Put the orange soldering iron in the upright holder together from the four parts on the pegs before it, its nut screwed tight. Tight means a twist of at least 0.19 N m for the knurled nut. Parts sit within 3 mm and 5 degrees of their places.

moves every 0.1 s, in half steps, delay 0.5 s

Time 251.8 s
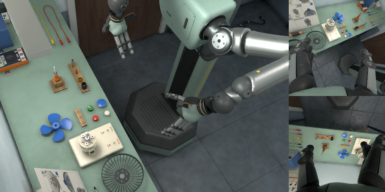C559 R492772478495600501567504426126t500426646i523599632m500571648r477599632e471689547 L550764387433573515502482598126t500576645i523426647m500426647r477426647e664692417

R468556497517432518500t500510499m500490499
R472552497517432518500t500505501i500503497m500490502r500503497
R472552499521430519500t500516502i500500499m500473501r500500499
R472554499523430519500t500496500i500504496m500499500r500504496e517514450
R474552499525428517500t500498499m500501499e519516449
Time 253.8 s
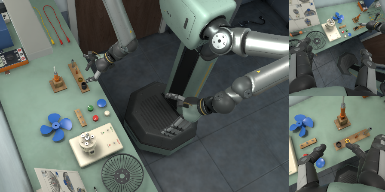C559 R463829470434574487483502598050t500463645i523598633m500530647r477602629e481712505 L550763387433573515502482598126t500576645i523426647m500426647r477426647e664692417

R500516502i500503497e494522504
R502508502r500502498e498514500
R502502502500500500500
Rr500502498
R500500504r500505496
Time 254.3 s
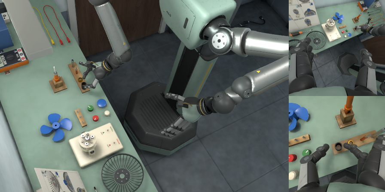C559 R459844469432572485476498597038t500471645i523601631m500526646r477599632e475731505 L549764387434573515502482598126t500576645i523426647m500426647r477426647e664692417

hold
hold
hold
hold
hold
R500498504
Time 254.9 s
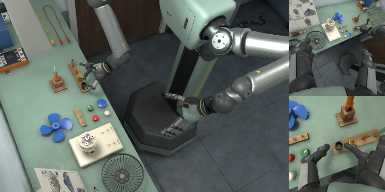C559 R459846469432572485475497597037t500472645i523603629m500526646r477598634e475733505 L550763387433573515502482598126t500576645i523426647m500426647r477426647e664692417

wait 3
R496508506t500501500m500499500
R492520508t500505499i500497503m500494499r500499500e488526510
R492528506t500503500i500500501m500498500r500501499e486534510
R494526504t500503500i500499501m500497500r500501499e488534512
R498516504t500500501i500501499m500501501r500503497
Rr500504496
